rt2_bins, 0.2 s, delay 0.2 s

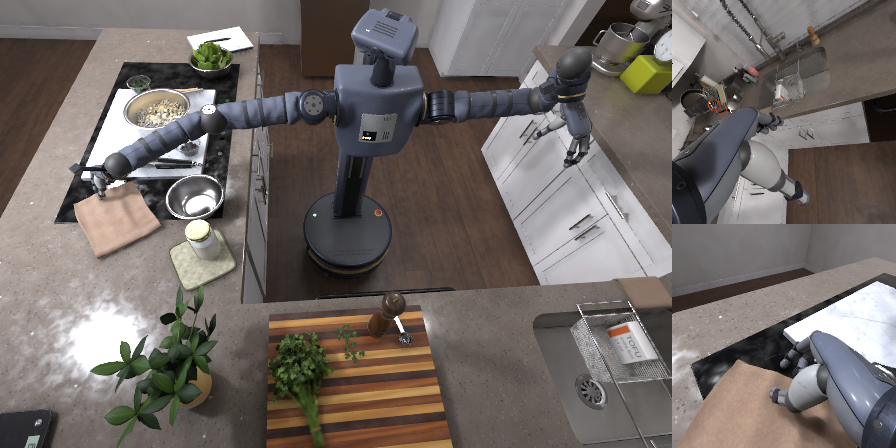R 245 -964 31, 28 -42 -87, -84 -55 0, 18, tips 15 23 124, 16 70 125, 7 43 74, -10 41 66, -22 39 60. L 379 440 345, 0 0 -100, -91 -42 0, 96, tips 15 12 123, 21 -106 124, 4 -106 125, -13 -107 122, -28 -104 102. Camera 984 -281 965, -52 11 -85, 9 99 7

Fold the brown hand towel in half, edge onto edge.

0 128 128 127 128 128 128 205 128 128 128 128 128 128 128 128 128 128 128 128 128 128 128 128 128 128 128 128 128 0 128 128 128 128 128 128 128 128 128 128 128 128 128 128 128
